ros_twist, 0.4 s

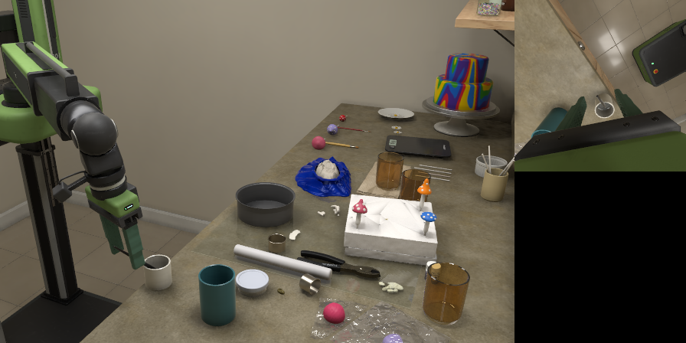R 664 -373 105, 4 12 -99, -94 34 0, 64. Camera 1236 -1020 638, -38 84 -40, 91 41 0

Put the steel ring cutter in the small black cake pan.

twist: {linear: {x: 0.044, y: 0.043, z: 0.000}, angular: {x: -0.03, y: -0.01, z: 0.24}}
gripper: {position: 0.064}
